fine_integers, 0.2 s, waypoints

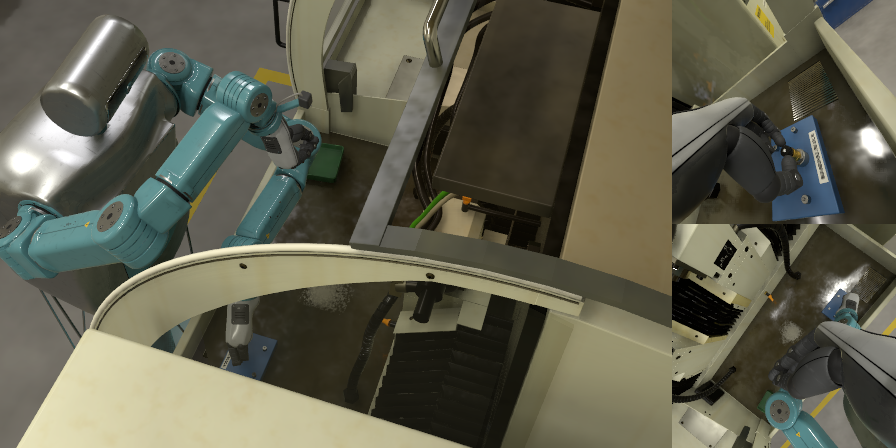R 456 120 471, 13 86 -50, 17 -52 -84, 0, tips 15 48 122, 23 49 125, 8 49 124. L 404 -121 49, 0 1 -100, -43 90 1, 8, tips 18 -30 107, 18 -63 108, 7 -44 73. Base. Camera 964 -867 1666, -25 55 -79, 91 42 0
45650,12049,47094,-21027,-1042,-2396,0,1522,4772,12191,2264,4914,12490,754,4915,12437,40427,-12072,4878,6855,-30647,-152,778,1761,-3049,10669,1786,-6287,10774,661,-4367,7269,0,0,0

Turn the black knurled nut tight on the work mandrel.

45659,12019,47069,-21026,-1039,-2399,16,1896,7414,10641,1857,2802,11294,543,3931,11864,40481,-11990,4878,13716,-28300,-57,802,1769,-3124,10650,1728,-6230,10761,659,-4379,7354,1,-1,0
